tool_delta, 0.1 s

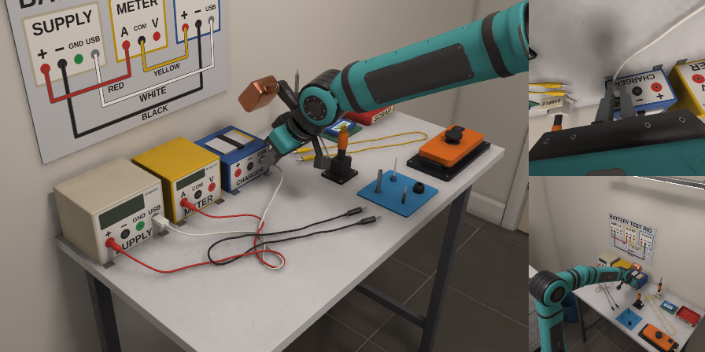R 21 606 1028, -43 81 39, -68 0 -74, 12. Camera 658, 1 53 85, 100 -1 0

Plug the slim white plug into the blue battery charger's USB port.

R499500500500500500514
